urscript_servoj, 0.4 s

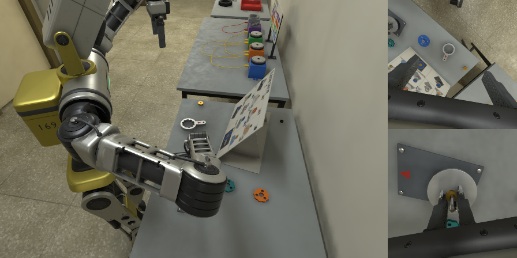R joints 94 48 -126 121 -106 61 -104, 338 -194 62, 0 0 -100, -1 100 0, 18. L joints 121 41 -72 109 -51 116 -99, 304 156 466, 0 0 -100, 0 100 0, 110. Torso joints 478. Base. Camera 184 -636 786, 21 68 -70, 95 -30 0
servoj([1.6457, 0.8321, -2.1971, 2.1170, -1.8457, 1.0618, -1.8081]) # right
rq_move(214) # right
servoj([2.1131, 0.7218, -1.2485, 1.9060, -0.8981, 2.0184, -1.7260]) # left
rq_move(0) # left
set_torso([0.478])
set_base([0.000, 0.000, 0.0000])

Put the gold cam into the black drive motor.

servoj([1.6448, 0.8328, -2.1964, 2.1163, -1.8456, 1.0619, -1.8044]) # right
rq_move(179) # right
set_base([0.000, 0.000, 0.0002])
